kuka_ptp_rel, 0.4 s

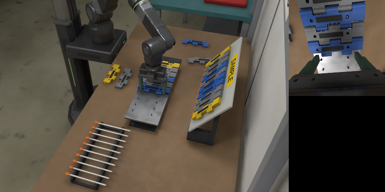R joints 38 49 67 0 64 -127, 486 -418 92, 0 0 -100, 100 -2 0, 97. Torso joints 480. Base. Camera 740 -1357 1009, -21 68 -70, 96 29 -1

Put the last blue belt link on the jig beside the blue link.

PTP_REL {A1 -6.86, A2 -5.31, A3 6.78, A4 0.02, A5 -1.47, A6 6.84}
